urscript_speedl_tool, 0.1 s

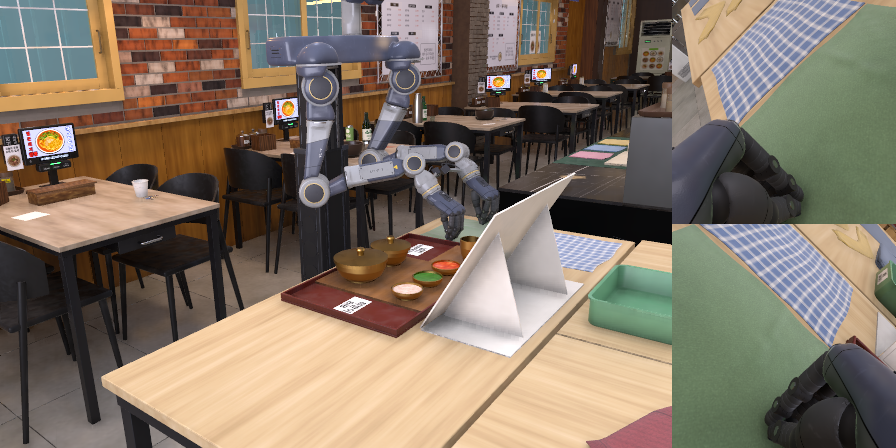R 324 531 1633, 2 100 -1, 84 -2 -54, 0, tips 14 41 125, 21 49 125, 4 47 126, -13 47 122, -27 49 110. L 451 531 1781, 2 100 -2, -66 2 75, 0, tips 14 -41 125, 22 -49 125, 4 -47 125, -12 -47 122, -28 -49 109. Base. Camera 547, -1 28 96, 100 4 0

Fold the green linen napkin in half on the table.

speedl(in_tool([-0.001, 0.000, -0.020, 0.00, 0.00, 0.00]), a=5) # right
rq_move(255) # right
set_thumb([0.000, 0.000, 0.000]) # right
set_index([0.000, 0.000, 0.000]) # right
set_middle([0.000, 0.000, 0.000]) # right
set_ring([0.000, 0.000, 0.000]) # right
set_little([0.000, 0.000, 0.000]) # right
speedl(in_tool([0.000, -0.001, -0.024, 0.00, 0.00, 0.00]), a=5) # left
rq_move(255) # left
set_thumb([0.000, 0.000, 0.000]) # left
set_index([0.000, 0.000, 0.000]) # left
set_middle([0.000, 0.000, 0.000]) # left
set_ring([0.000, 0.000, 0.000]) # left
set_little([0.000, 0.000, 0.000]) # left
set_base([0.000, 0.000, 0.00])
